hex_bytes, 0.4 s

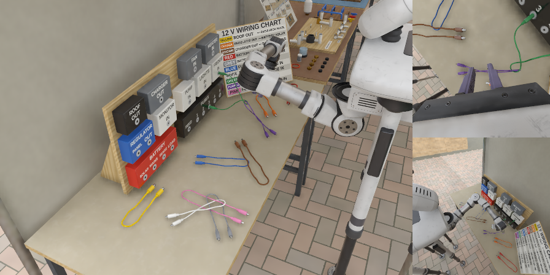R 194 883 1463, -34 90 -26, -60 0 80, 28. Base. Camera 1051, -3 61 79, 100 4 0

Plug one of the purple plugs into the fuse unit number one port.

80D6CB8C4969851504BDE800800800
